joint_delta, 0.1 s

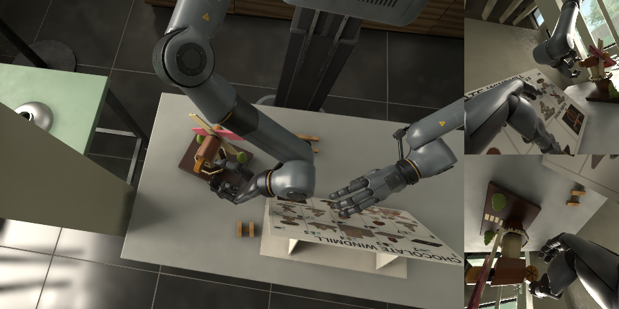R joints 71 26 -109 89 59 -107 26, 467 -193 181, -19 -98 -4, 51 -6 -86, 51, tips 17 13 123, 27 80 125, 6 80 125, -13 40 67. L joints -6 64 -50 114 35 14 14, 419 144 148, 28 -55 -79, -66 49 -58, 96, tips 17 13 122, 29 -106 123, 6 -107 125, -18 -107 121. Torso joints 856. Base. Camera 647 -84 957, -29 -10 -95, -27 96 -2

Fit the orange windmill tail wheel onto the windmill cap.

R513495490499515509503501t500500500i500501500m500500500r500500500 L500501500501500500500500i500500500m500500500 B500500500
